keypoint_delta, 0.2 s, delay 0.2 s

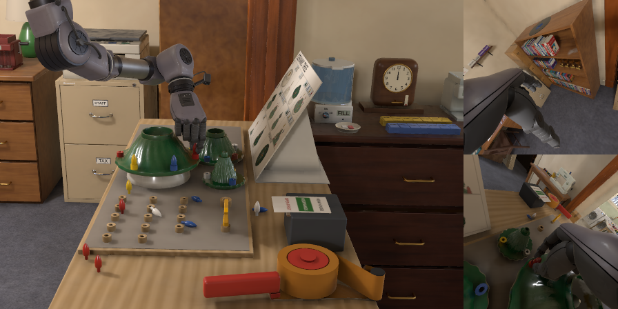R -78 485 1366, 0 100 0, 38 0 -92, 1, tips 15 34 124, 21 56 125, 5 45 63, -12 43 56, -28 40 51. L -759 -28 1961, 0 100 0, -50 0 -87, 96, tips 15 12 123, 26 -105 124, 5 -106 125, -16 -106 122, -40 -102 103. Base. Camera 1439, 1 34 94, 100 -3 0

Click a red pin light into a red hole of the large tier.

R498507499501500496498500504t503514496i499487494m500500501r500500500l500500500 L500500500 B500500500
